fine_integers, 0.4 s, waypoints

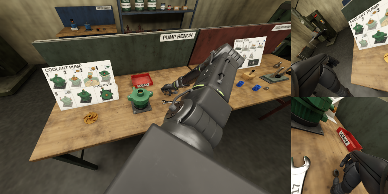R 283 -637 11, 7 0 -100, 99 -9 7, 20, tips 13 15 91, 14 59 91, 6 37 62, -8 33 54, -18 33 49. L 559 101 305, 0 0 -100, -100 0 0, 81, tips 13 10 103, 18 -89 104, 3 -90 105, -11 -90 102, -24 -88 86. Base. Head -56 48. Camera 98 -68 599, 38 -56 -74, -83 -56 0
28323,-63694,1062,22840,20851,719,2020,1302,1488,9113,1403,5883,9121,550,3653,6153,-796,3335,5420,-1794,3304,4853,55932,10118,30511,-22214,22209,56,8060,1264,1034,10330,1775,-8906,10425,332,-8956,10524,-1056,-9010,10210,-2368,-8789,8573,0,0,0,-9704,8300

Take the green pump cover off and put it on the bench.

30697,-59213,16227,25635,17591,335,1414,1416,2012,9090,1397,5854,9122,550,3658,6226,-794,3420,5550,-1732,3283,4918,55906,10209,30513,-22222,22218,54,8060,1264,1034,10330,1775,-8906,10425,332,-8956,10524,-1056,-9010,10210,-2368,-8789,8573,-1,4,3,-9685,8296
